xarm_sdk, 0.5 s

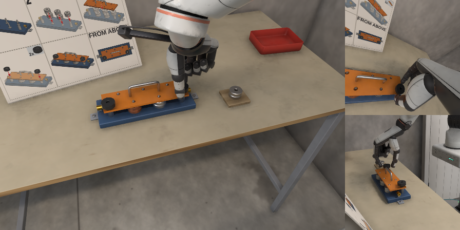R 624 141 76, -1 0 -100, 84 -54 -1, 23, tips 21 35 177, 22 98 178, 9 61 105, -14 57 94, -30 56 84. Camera 139 359 507, 65 -25 -72, -36 -93 0
arm.set_servo_cartesian([624.0, 141.3, 75.9, -179.6, 0.4, 57.0])
arm.set_gripper_position(143)
arm.move_thumb(21.1, 35.5, 176.7)
arm.move_index(21.7, 98.0, 177.9)
arm.move_middle(9.0, 61.3, 105.1)
arm.move_ring(-14.1, 57.2, 94.0)
arm.move_little(-30.2, 55.8, 84.0)

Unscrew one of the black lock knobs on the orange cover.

arm.set_servo_cartesian([624.1, 142.0, 75.4, -179.7, 0.4, 35.6])
arm.set_gripper_position(141)
arm.move_thumb(21.4, 35.7, 176.7)
arm.move_index(21.5, 97.3, 177.8)
arm.move_middle(8.9, 61.2, 105.1)
arm.move_ring(-14.2, 57.2, 93.9)
arm.move_little(-30.3, 55.0, 84.4)
